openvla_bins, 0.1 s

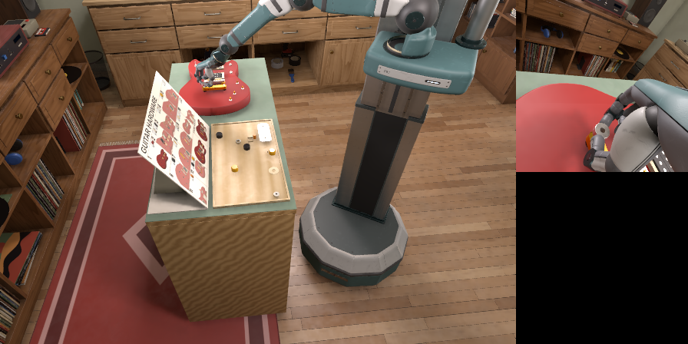R -234 -372 1476, -12 80 59, -77 -45 45, 6, tips 18 31 106, 18 60 108, 6 45 65. Base. Camera 1728, -2 -69 -72

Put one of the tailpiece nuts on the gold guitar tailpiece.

128 128 128 128 128 128 7 128 128 128 128 128 128 128 128 128 128 128 128
